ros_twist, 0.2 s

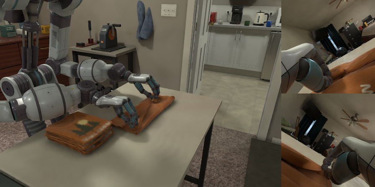R 530 -112 32, 61 -13 -78, 76 -17 63, 0, tips 23 54 151, 36 66 154, 6 65 153. L 539 183 39, 62 -3 -78, -78 4 -62, 0, tips 21 -52 151, 25 -71 155, 6 -67 153. Base. Camera 829 -878 515, -30 87 -39, 94 33 1

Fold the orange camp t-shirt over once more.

right_twist: {linear: {x: 0.004, y: -0.001, z: 0.005}, angular: {x: 0.00, y: 0.00, z: 0.00}}
right_gripper: {position: 0.000}
right_thumb: {thumb_x: 0.000, thumb_y: 0.000, thumb_z: 0.000}
right_index: {index_x: 0.000, index_y: 0.000, index_z: 0.000}
right_middle: {middle_x: 0.000, middle_y: 0.000, middle_z: 0.000}
left_twist: {linear: {x: 0.009, y: -0.003, z: 0.015}, angular: {x: 0.00, y: 0.00, z: 0.00}}
left_gripper: {position: 0.000}
left_thumb: {thumb_x: 0.000, thumb_y: 0.000, thumb_z: 0.000}
left_index: {index_x: 0.000, index_y: 0.000, index_z: 0.000}
left_middle: {middle_x: 0.000, middle_y: 0.000, middle_z: 0.000}
cmd_vel: {linear: {x: 0.000, y: 0.000}, angular: {z: 0.00}}
